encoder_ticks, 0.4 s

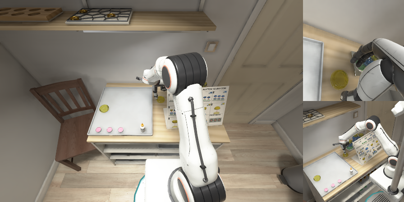R joints -17 35 99 -70 43 80, 704 87 100, -5 -10 -99, 86 -52 1, 86, tips 21 13 176, 34 120 178, 9 121 178, -14 57 94, -31 56 84. Torso joints 586. Base. Head 0 50. Camera 19 157 828, 64 0 -77, 0 -100 0
1853,2450,3180,1257,2542,2962,86,21,13,176,34,120,178,9,121,178,-14,57,94,-31,56,84,586,0,0,2048,2047,2622

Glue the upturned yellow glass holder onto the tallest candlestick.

1871,2462,3193,1227,2518,3116,87,21,12,176,34,120,178,9,121,178,-14,57,93,-30,56,84,586,0,0,2048,2047,2622
